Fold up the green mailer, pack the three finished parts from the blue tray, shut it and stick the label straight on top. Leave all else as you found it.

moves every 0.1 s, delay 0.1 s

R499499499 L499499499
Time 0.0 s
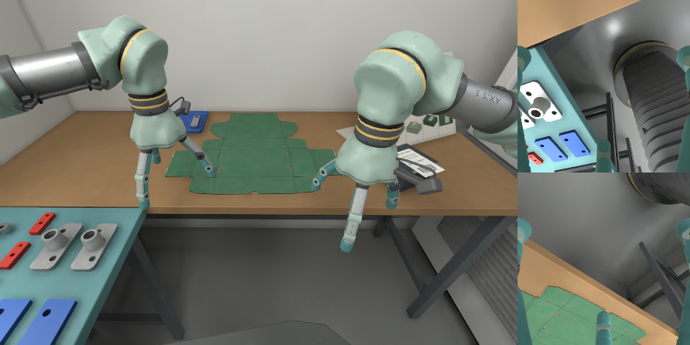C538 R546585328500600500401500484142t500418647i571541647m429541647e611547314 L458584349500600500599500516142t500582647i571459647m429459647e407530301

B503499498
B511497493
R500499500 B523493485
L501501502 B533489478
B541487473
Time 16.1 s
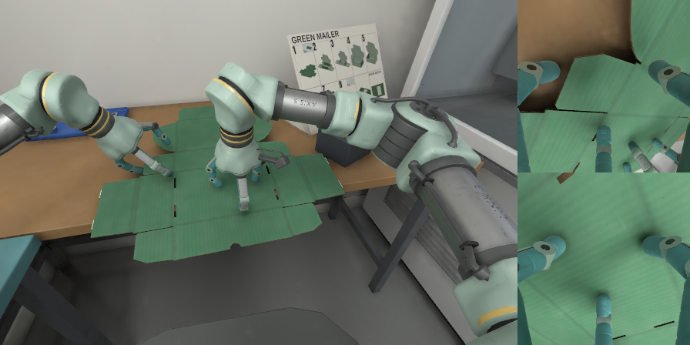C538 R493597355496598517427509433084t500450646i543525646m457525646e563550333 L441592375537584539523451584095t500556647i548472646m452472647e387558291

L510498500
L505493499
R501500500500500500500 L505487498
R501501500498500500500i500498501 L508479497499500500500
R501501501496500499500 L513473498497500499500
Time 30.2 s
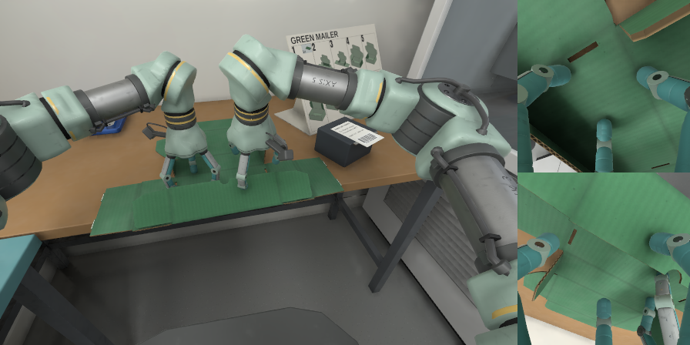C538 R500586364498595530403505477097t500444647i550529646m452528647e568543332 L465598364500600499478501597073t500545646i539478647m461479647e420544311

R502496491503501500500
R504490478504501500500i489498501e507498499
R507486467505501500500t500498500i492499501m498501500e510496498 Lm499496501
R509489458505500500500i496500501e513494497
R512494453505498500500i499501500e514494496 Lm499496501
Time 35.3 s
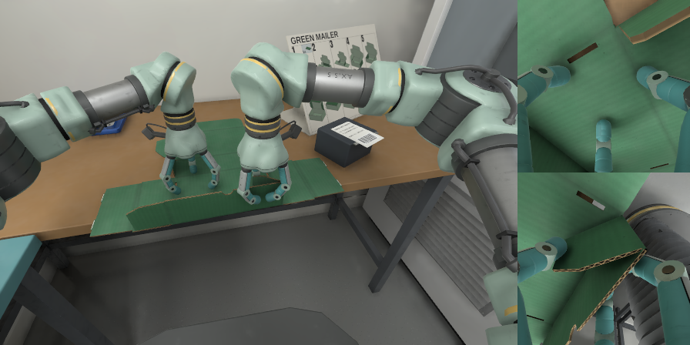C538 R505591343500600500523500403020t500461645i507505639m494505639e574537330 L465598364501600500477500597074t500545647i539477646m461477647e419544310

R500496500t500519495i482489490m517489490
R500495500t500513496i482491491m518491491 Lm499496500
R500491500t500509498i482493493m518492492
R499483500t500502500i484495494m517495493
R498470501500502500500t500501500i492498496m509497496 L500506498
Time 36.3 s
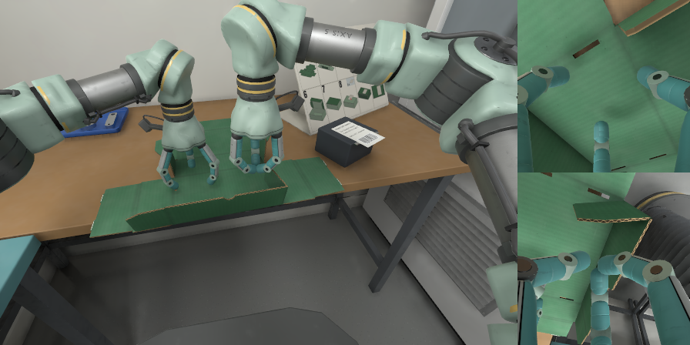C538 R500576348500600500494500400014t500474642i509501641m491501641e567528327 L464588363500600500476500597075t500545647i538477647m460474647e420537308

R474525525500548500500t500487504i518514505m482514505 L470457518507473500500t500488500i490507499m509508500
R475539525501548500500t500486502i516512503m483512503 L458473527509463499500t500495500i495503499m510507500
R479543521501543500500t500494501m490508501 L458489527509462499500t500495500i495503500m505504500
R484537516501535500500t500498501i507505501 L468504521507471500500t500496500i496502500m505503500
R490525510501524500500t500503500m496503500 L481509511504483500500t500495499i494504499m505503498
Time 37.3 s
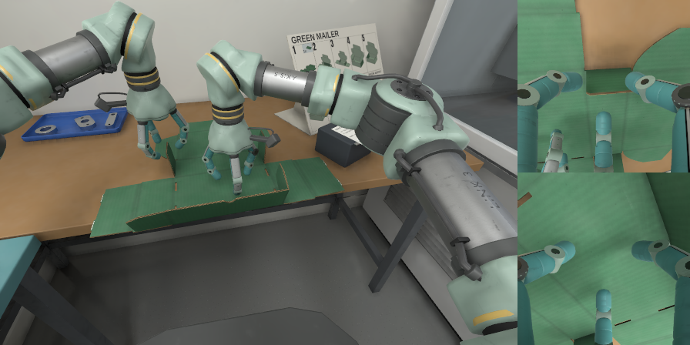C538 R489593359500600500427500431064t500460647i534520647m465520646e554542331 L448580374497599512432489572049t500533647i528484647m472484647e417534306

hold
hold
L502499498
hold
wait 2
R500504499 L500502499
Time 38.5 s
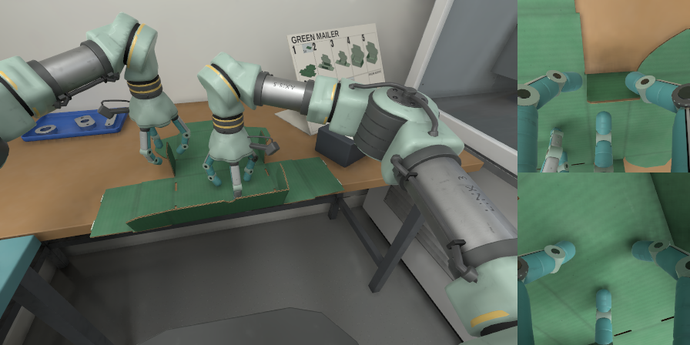C538 R489598359500600500427500431064t500460647i535520646m465520646e554545332 L448585374497599512432489572049t500533647i528484647m472484647e415538306

L502507499t500488500i490506500m510506500
L504503501t500495500i495503500m505503500
Rm500500501 L505501501t500495500i495503500m506503500
R501509499i500501501 L505500501t500495500i495503500m506503500
Rm500501501 L504500501t500495500
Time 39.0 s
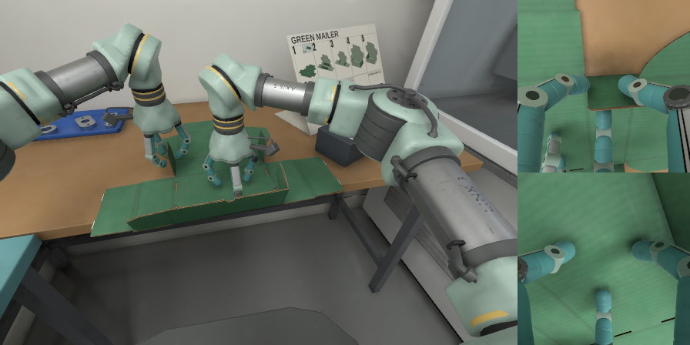C538 R489598359500600500427500431064t500460646i535520646m465520646e554545333 L449587375497599512431489572030t500524647i520488647m481489647e416540308

Lt500495500i495503500m506503500
Ri500501502m500501502 Lt500495500i495503500m506504500
Lt500495500i495503500m506503500
L500499499t500495500i495503499m506504499
Lt500495500i494503499m506504499
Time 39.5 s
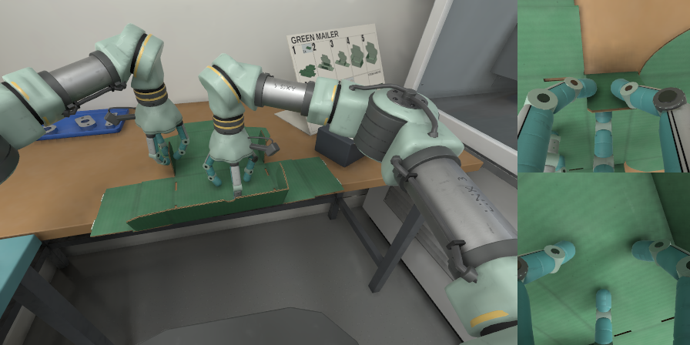C538 R489598359499600500427500431064t500460647i535519646m466520646e554545333 L449587375497599512431489572013t500516647i513492647m489494647e416540308

L501499497502500500500t500495500i495503500m506503500
L501498495506500501500t500495500i498501500m501500500
L502498492511500503500t500494500i500500499
L502498489516500504500t500496499i501499499
L503498488519500505500t500492495i488506493m516509491
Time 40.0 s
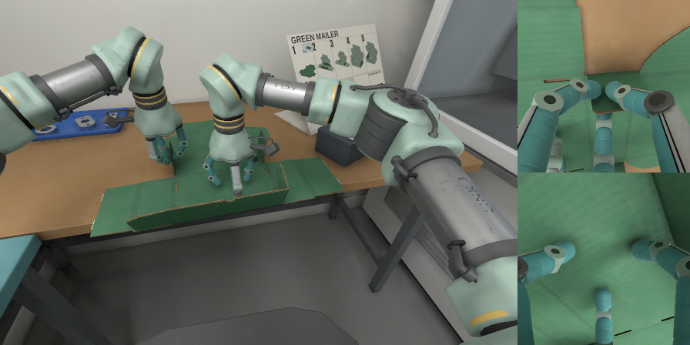C538 R489598359499600500427499431064t500460647i535519646m466520647e554545333 L450587373494597523431480570006t500510648i511494646m490495648e410541305

Ri500502502 L504498487520500505500t500485490i478513486m527515482
L505498486520500505500t500479486i472516479m533518473
L506498486519500504500i476511482
L506499483515500503500t500479486i477509483
Rm499501501 L507500481511500502500t500480487i476511481m531516474
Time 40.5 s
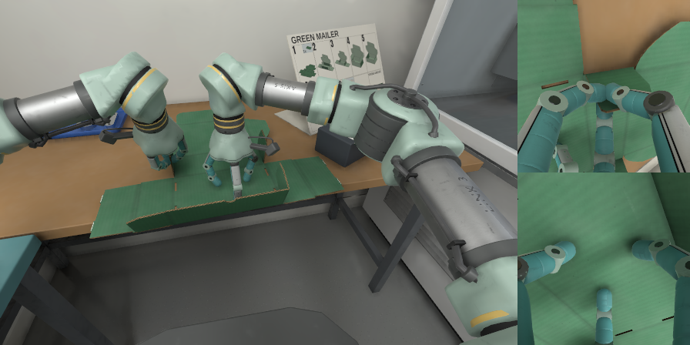C538 R489598359499600500428499431064t500460647i536520647m467521647e554545332 L451587369488587548433457561000t500508646i506500644m492497647e401544301

L508503481505499500500
R501510500501500499500m497499501 L509505482501498499500
Ri497502500 L508505484498497498500m531515475
Rm495498501 L507505487497497498500t500479486i476510482
Ri496502500m495497501 L505505491497498498500m531516475
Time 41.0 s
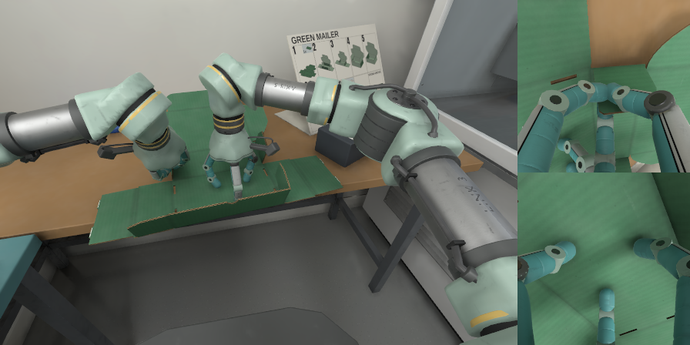C538 R489598359499600499428499431064t500460646i537520647m468523646e554545333 L453588363487584552431454556000t500509646i505501643m492498647e399545300

Ri495502500m494497501 L504504494
Ri495502501
Ri494502501m493496502
Rm493495502
Ri493502501
Rt500499500m492494501 L503503496498500500500
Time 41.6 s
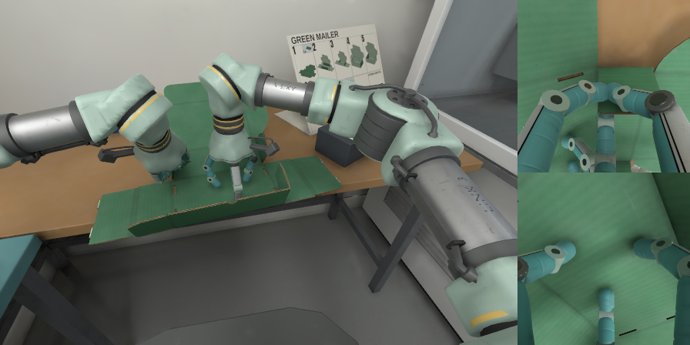C538 R489598359499600499428499430064t500460647i537520647m468522646e554545333 L454588363487585552430455556000t500509646i505502643m491498647e399545300

L504505494500499500500
R501510501501502499500i492503500m492494501 L505508491500497500500e501500501
R501510501501503499500m493496501 L506513489499496498500e501501501
R501510501501504499500 L507517489496495496500e502504502
R501510501501504499500t500500501i492503500 L508520492491495494500
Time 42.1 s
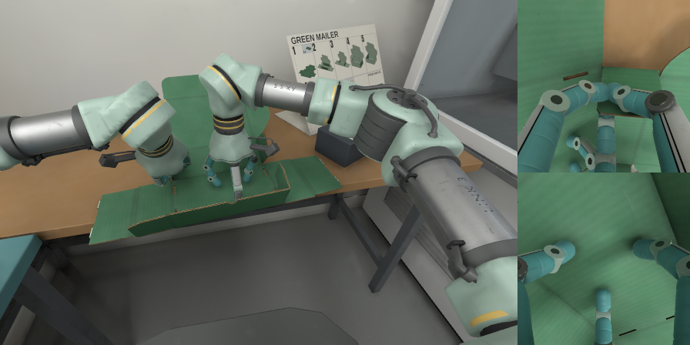C538 R489598359499600499428499431065t500460646i535520647m465519647e554546333 L455590361486584553428455552000t500510646i505502643m491499647e399545300

R500510501501504499500 L507521496488495493500
Rm495497501 L506519500488495494500
R500510501500503499500 L506517502490495495500
Ri495503500m496498501 L507513504493494497500m533516474
Rm496499501 L509510506496491498500m533516473
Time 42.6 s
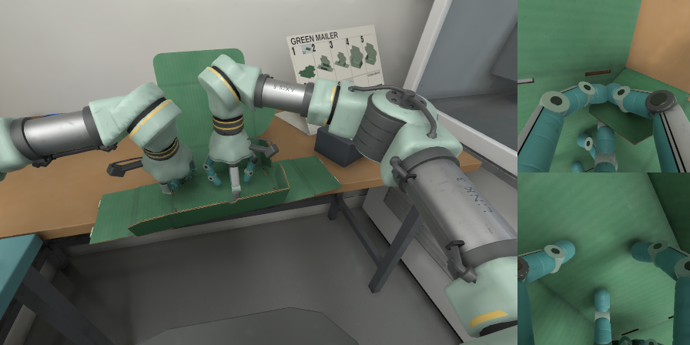C538 R489598360500600500425500433063t500460647i533520646m464518647e554546334 L457594359489590542420467550000t500509645i504500643m490497648e402547303

Ri497503501 L513507507498487499500
Rt500501500m496499501 L514506507498486499500
Ri498502501 L514506506498488500500
Ri499502500m496500501 L512507504498492499500
Rt500501499 L510509502
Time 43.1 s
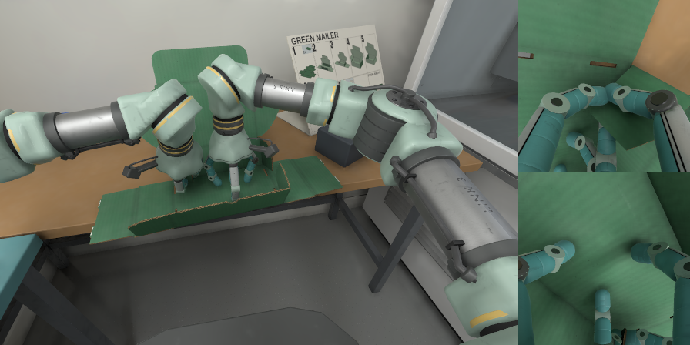C538 R489598359500600500425500434063t500460647i532520647m465519646e554546333 L461595361482591538412468535000t500509645i502500643m488498649e410546307

Ri500502500m496500501 L509513501
Ri500501501 L508519501
Rm496500501 L507523501e504510503
Ri501501501m496501501 L506523502e505506503
Rt500500501 L505519502
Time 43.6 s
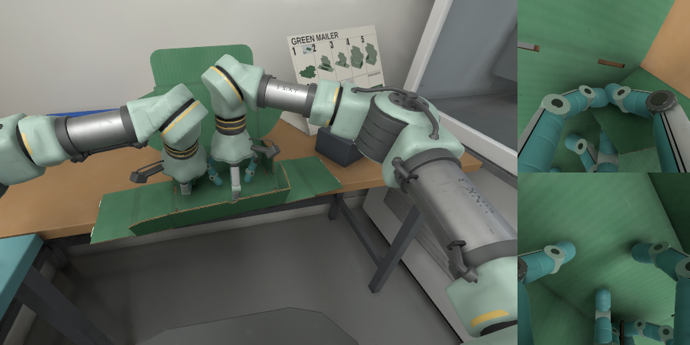C538 R489598360498600500424498435062t500461646i532521646m465518647e555547334 L462598361483591538410470532000t500509645i500498642m486503648e410547307

hold
Ri503500502
Rt500499501m497503501 L502516503497501502500
Ri504499501m497503500
hold
R500508499t500498500i505499501
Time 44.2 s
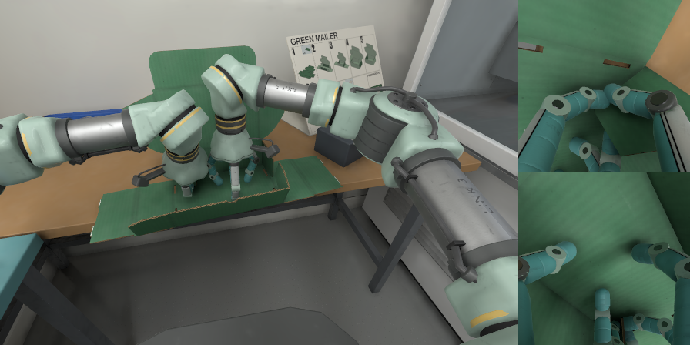C538 R489598361498600500424499436062t500461647i532522646m465518647e554546334 L462599361483590539410469532001t500508644i499498641m486505647e410547308

R501499498500497498500m497504499
R504485498500496498500i506498501
R508463497500493498500t500498501m498505500
R513441497501491499500i502499500m499505500
R524435500501489500500t500501500i498500500
R537442504501487502500t500498500i500502500m499501500
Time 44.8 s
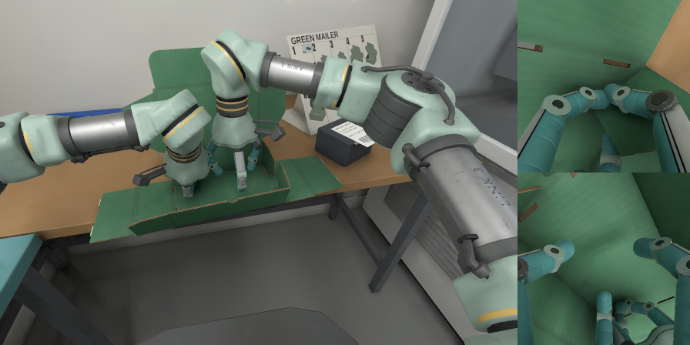C538 R493583359500600500430500429068t500459647i537520647m463523647e557535332 L463599361482590539411468532001t500508644i499498641m486505647e411546307

R553460509501484505500t500498499i500502499m500499500
R566477513501481506500
R572492519499477506500
R572501526498474504500t500496500i504502500m497501500
R564510537495471501500i504502500
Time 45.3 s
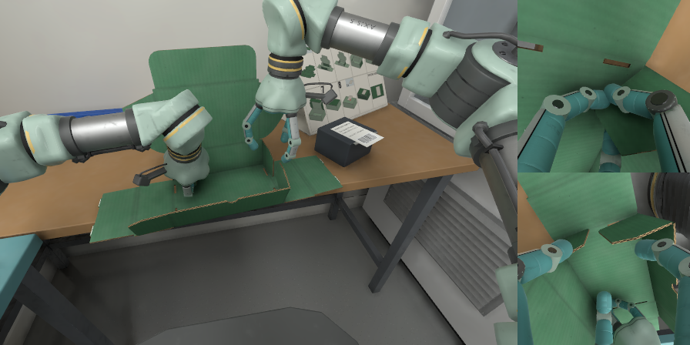C538 R518573365492600499452496412071t500457646i537522646m462522647e579529327 L462599361481590538411468532001t500508644i499498641m486505647e411546308

R555518545493469498500
R540527545491472497500 L501515502
R526534542490476497500t500499500 L501513502
R514539535491482498500 L501511502
R506543527493487499500 L501509501
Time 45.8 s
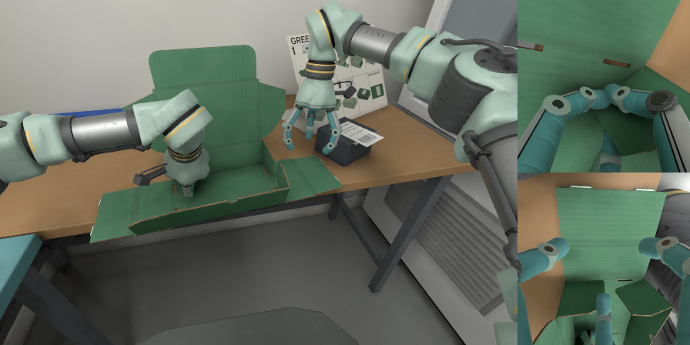C538 R535582380496599486485485402077t500453646i540523646m460523647e575531328 L462599361481590538411468532001t500508644i499498641m486505647e411546307

R502541517495492499500 L500506501
R500533508 L500505500
R500521502 L500504500
R500510496
R502503492
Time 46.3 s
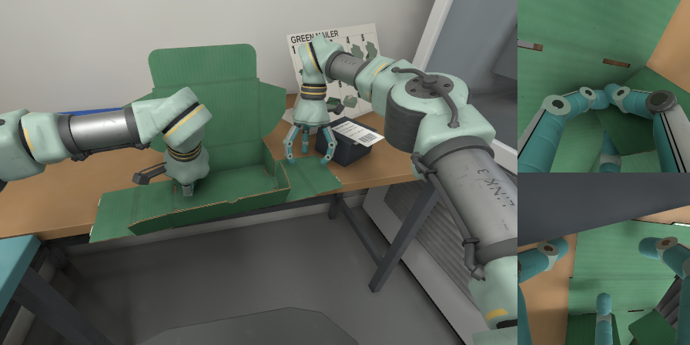C538 R536596385499598480494480402077t500453646i540523646m460523647e562540331 L463599360481591537411468533001t500508645i499498641m486505647e411545306

R503500487 L501504500
R504500484
R504500482
R505500483
R504500485
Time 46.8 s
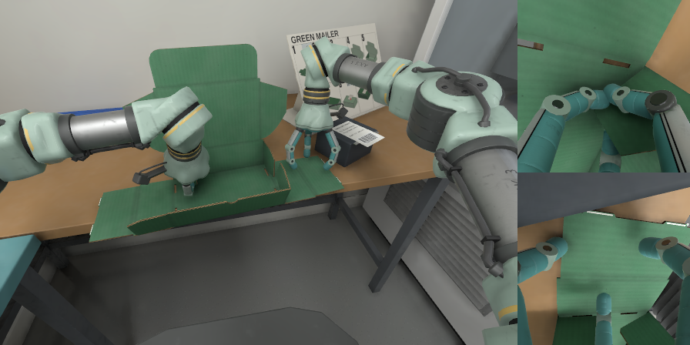C538 R537596380499598481494481402078t500452646i540523646m460523647e571539330 L463599360482591537411469533001t500508645i499498641m486505647e411545306

R502500488t500502500
hold
R500497497 L499505500
R499489501t500503501 L499508500
R501482498499505502500 L499511500
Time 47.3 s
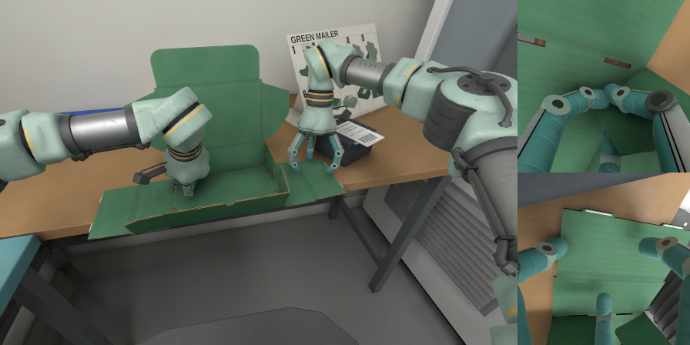C538 R538595377499598480494480402077t500453647i540523646m460523647e576538329 L463599360482591538411469533000t500508645i499498641m486505647e411545306

R507480487497517505500t500501500e522501494 L498514499
R515485473496531508500t500499500 L498516499
R521493462495541510500
R524498455494546512500t500499500
R525501452494548513500
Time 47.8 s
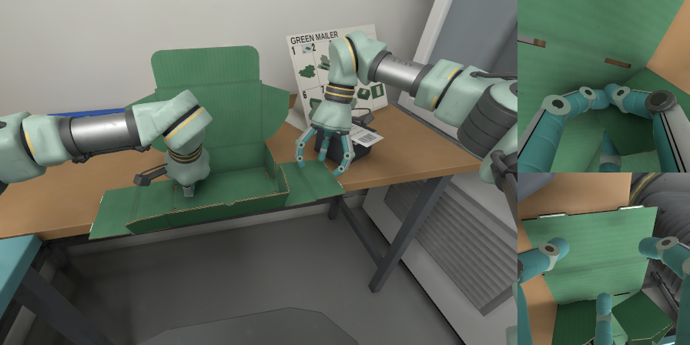C538 R542590369483596480463475410077t500453647i540523646m460523647e589540326 L463599361482590539411468533000t500508645i499498641m486505647e411546307

R523501454494545512500
R518501462495538510500
R512500474496527507500
R505500486497515504500
R501499494498507502500
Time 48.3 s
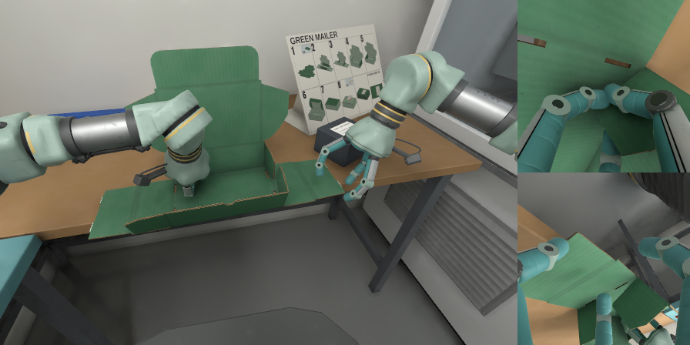C538 R549591354460591490427462444077t500453647i540523646m460523647e617553310 L462599361481590539411468533000t500508645i499498641m486505647e410546307

R499500498
hold
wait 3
R499499501
R498500502
hold
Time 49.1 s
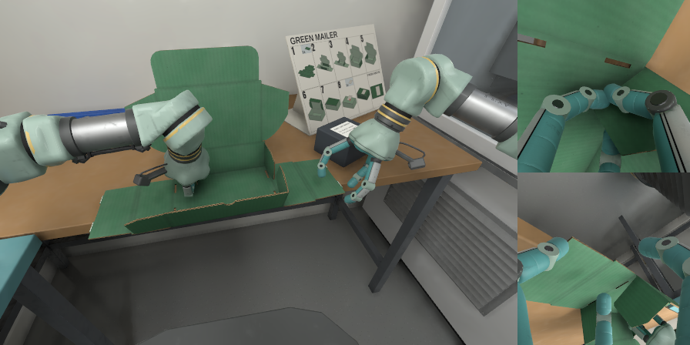C538 R549591353459591490425460447077t500453647i540523646m460523647e619554309 L463599361481590539411468533000t500508645i499498641m486505647e410546307

hold
hold
R500508500
R501517500
R501524500
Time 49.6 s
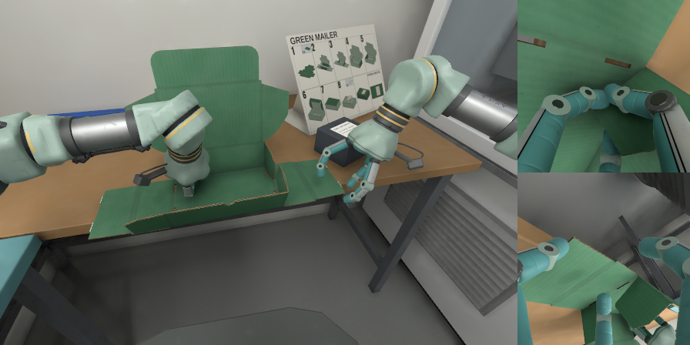C538 R549593353459591490425460447077t500453647i540523646m460523647e619556309 L463599361482590539411468533000t500508645i499498641m486505647e410546307

R499525500
R491516498
R483507496
R483500496
R489498497
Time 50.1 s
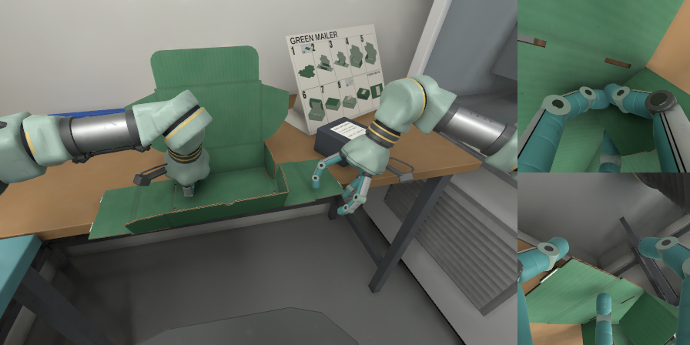C538 R546600352459591490425460447077t500453647i540523646m460523647e618559309 L463599361481590539411468533000t500508645i499498641m486505647e410546307

R496493498502497500500
R499485496504491501500
R499473493508482502500
R498463490512474502500
R495458487515466501500
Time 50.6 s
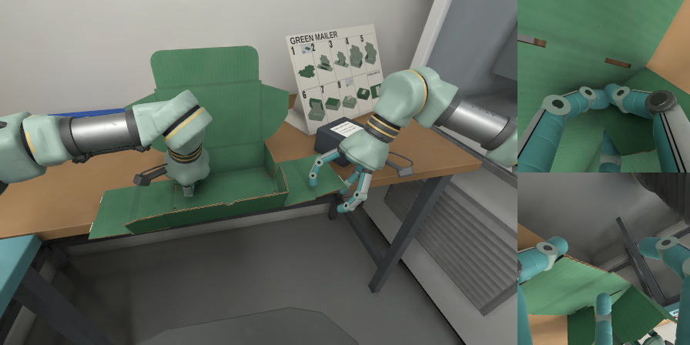C538 R545594351459591490433463436078t500452647i540523646m460523647e618557309 L462599361481590539411468533000t500508645i499498641m486505647e410546307

R491458486517461501500
R487461486518458500500t500502499
R484465488518457501500
R480469490518457502500
R476473491517457505500
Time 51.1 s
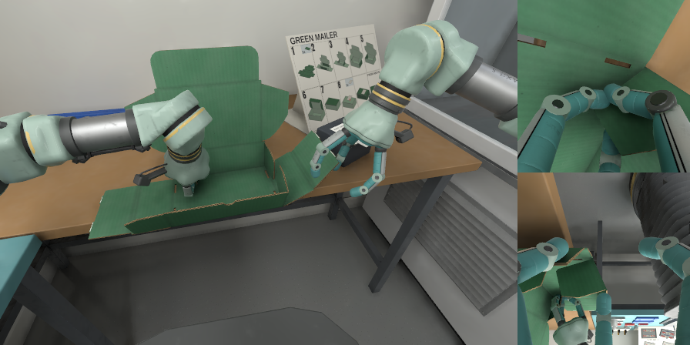C538 R541578345463592491480483404077t500454646i540523646m460523647e616547310 L462599361481590539411468533000t500508645i499498641m486505647e410546307

R471479492517458508500
R468484492516459511500
R470491494514466511500t500500501
R475495495511473510500
R480498498509479511500
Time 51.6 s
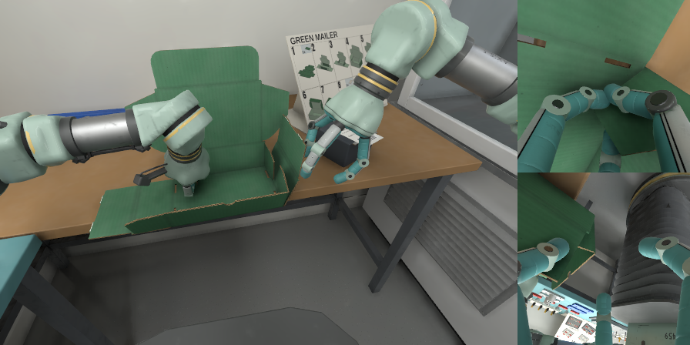C538 R529570342456589490539509408077t500454647i540523646m460523647e610544315 L463599361482590539411468533000t500508645i499498641m486505647e410546307

R482499500508480513500
R480504503512475518500t500499500
R477509506516469522500
R475517508521464522500
R476521511525462518500
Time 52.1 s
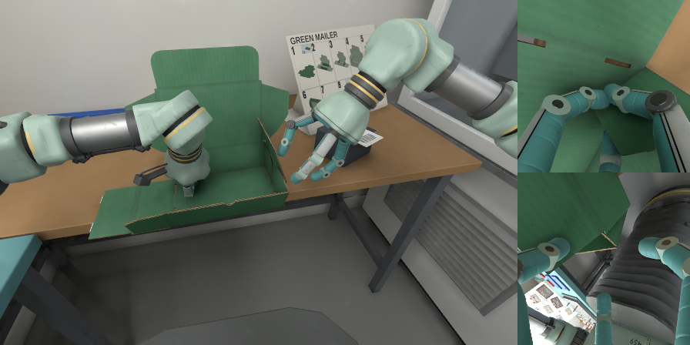C538 R520573343440578486564538433076t500454647i540523646m460523647e610553316 L463599361481590539411468533000t500508645i499498641m486505647e410546307

R478522512527461507500t500498500
R482519514528461496500
R486513514528462485500t500497500
R489507514527464477500
R491504516528467471500
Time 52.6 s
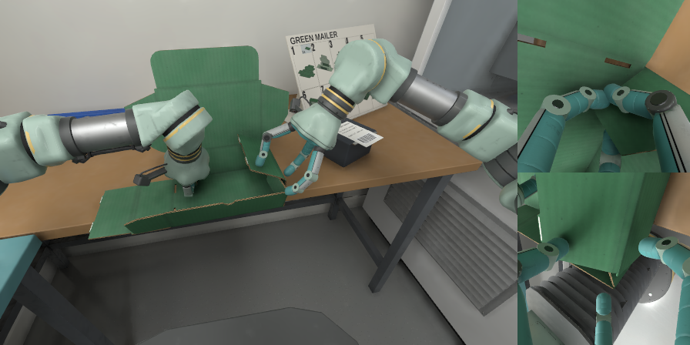C538 R514580348448584485585551488077t500453646i541523646m460523647e603553321 L462599361481590539411468533000t500508645i499498641m486505647e410546307

R491504518530472468500
R489507523535482469500
R488512528538491472500t500504500i496498500m504498500
R489519532536500481500
R493526533529506489500t500505500i496498500m504497500
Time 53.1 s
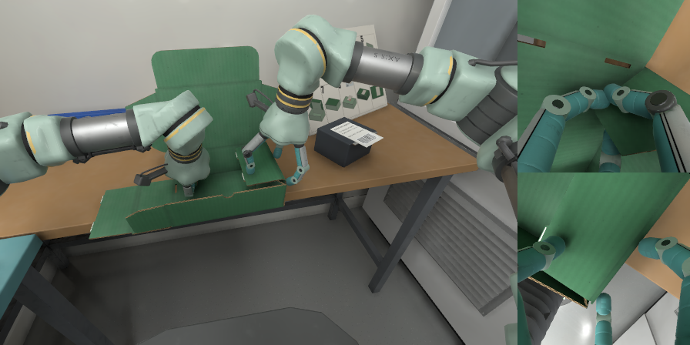C538 R511582359488597522595505531076t500450646i538523646m462522647e584534327 L463599362482590539411468533000t500508645i499498641m486505647e411546308

R497529530520508495500i496497500m504498500
R501533526513508496500t500510501i494496500m500499500
R504533521508507495500t500514502i490494500
R507532516t500515502i490494500m499499500
R505518508t500512501i502500500
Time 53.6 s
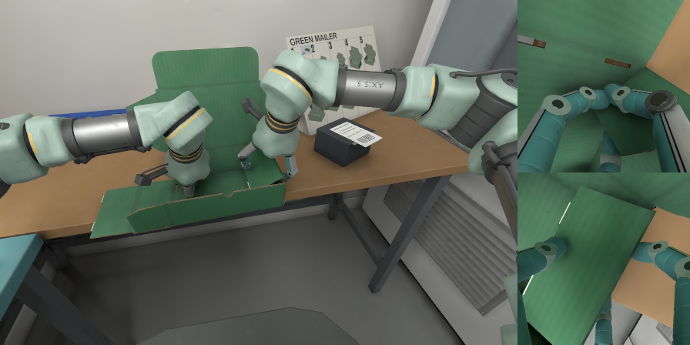C538 R510589368490591540597499525067t500455646i531519647m462522647e584537328 L463599362482590539411468533001t500508644i499498641m486505647e411547308

R505502502t500502499i496496498m509495498
R506502501
R507503502
hold
Rm501500500
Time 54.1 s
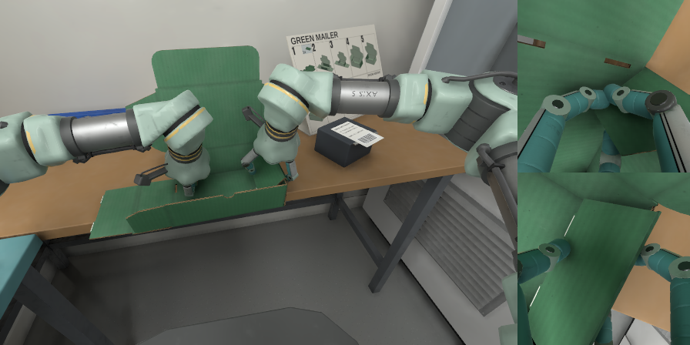C538 R512591368493590542597496524057t500455646i526515645m470517645e583538328 L463599361482590539411468533001t500508644i499498641m486505647e411546307

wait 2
R504502501499501503500
R504502501498501507500
R505502501497501510500
R504501501497501511500
R504500502497501512500
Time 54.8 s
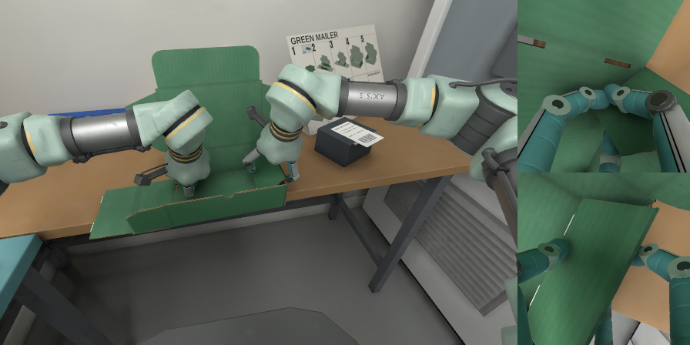C538 R512592368486590540597504524056t500454646i525514645m471517645e588542327 L463599361482590539411468533001t500508644i499498641m486505647e411546307

R504500502497501512500
R504499502497501512500t500508500i497499500m503498500
R504499501497501512500
Rt500508499i497498500
R503500501498501505500t500508499i497498500m503498500
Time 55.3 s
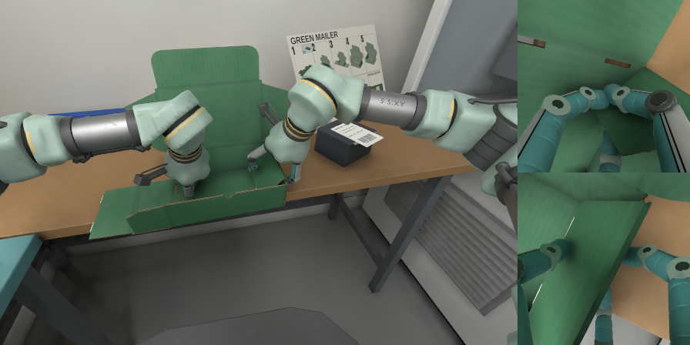C538 R512592368471588537595521523051t500457647i523513645m473516645e595549325 L463599361482590539411468533001t500508644i499498641m486505647e411546307

R502499501t500508499i497498500
Rt500508499m502499500
hold
hold
hold
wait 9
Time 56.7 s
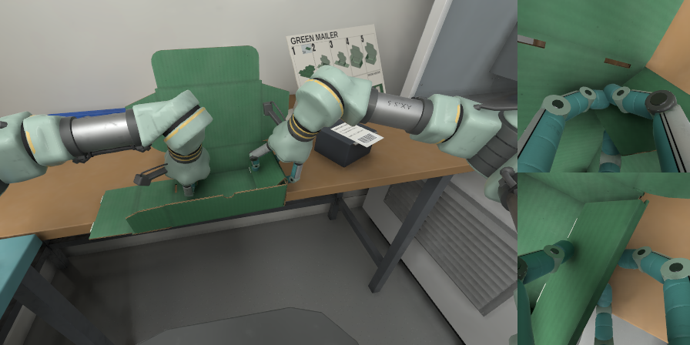C538 R512592368469588536594524523045t500459647i520511645m476514645e596549324 L463599361482590539411468533001t500508644i499498641m486505647e411546307

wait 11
R502501501500501498500
R502503501501501497500
R502505501501501495500
R502506501501501495500
R501507501501501494500
R501508501501501494500
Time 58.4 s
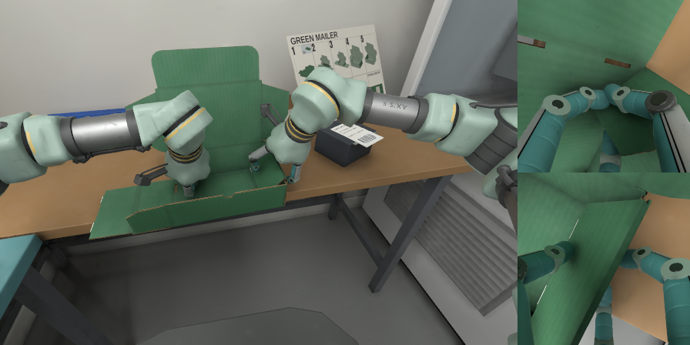C538 R512593369472589537595520523044t500460646i520511645m476514645e595548325 L463599361482590539411468533001t500508644i499498641m486505647e411546307

R502508501
hold
hold
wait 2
R499498500i501501500
R495492499498501498500t500504500i506504501m496502501
